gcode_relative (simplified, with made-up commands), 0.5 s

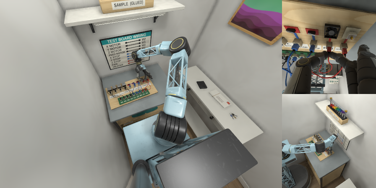R 665 -113 72, -54 -5 -84, 10 -99 0, 0, tips 0 -13 174, 30 102 174, 0 10 176, -30 95 176. Base. Camera 3 178 900, 50 -20 -84, -37 -93 0

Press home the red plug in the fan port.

G91 G1 X0.7 Y-1.4 Z2.7 A0.0 B0.0 C0.0 S0.0
M100 (thumb) 0.0 -5.4 1.8
M100 (index) 0.0 9.0 -6.0
M100 (middle) 0.0 8.0 2.8
M100 (ring) 0.0 17.3 -9.0
